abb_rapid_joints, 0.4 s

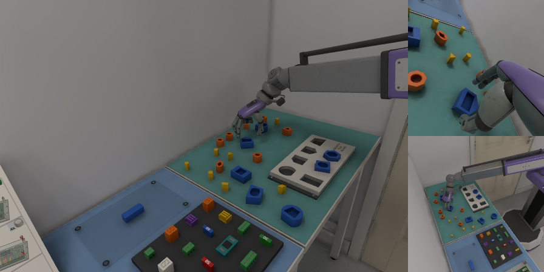R joints 25 75 283 38 -66 -83, 784 -222 800, -1 0 -100, 71 70 -1, 62, tips 15 9 122, 24 86 123, 7 86 123, -8 32 78, -18 32 70. Torso joints 706. Base. Camera 278 510 1272, 63 -62 -47, -72 -69 -6
MoveAbsJ [24.9,74.5,283.3,37.8,-65.8,-82.5], vmax, fine, tool0;
g_MoveTo 62.3;
Set_thumb [15.4,8.7,122.1];
Set_index [23.9,85.9,123.0];
Set_middle [6.6,86.2,122.9];
Set_ring [-8.3,31.8,77.9];
Set_little [-18.1,32.1,70.2];
Set_torso [705.7];
Set_base [0.0,0.0,0.0];

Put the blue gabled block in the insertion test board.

MoveAbsJ [25.0,73.9,287.3,38.7,-65.0,-83.8], vmax, fine, tool0;
g_MoveTo 62.5;
Set_thumb [15.4,9.3,122.1];
Set_index [24.0,86.2,123.0];
Set_middle [6.5,86.4,122.9];
Set_ring [-8.4,31.2,76.7];
Set_little [-17.7,32.0,70.0];
Set_base [0.0,0.2,0.0];
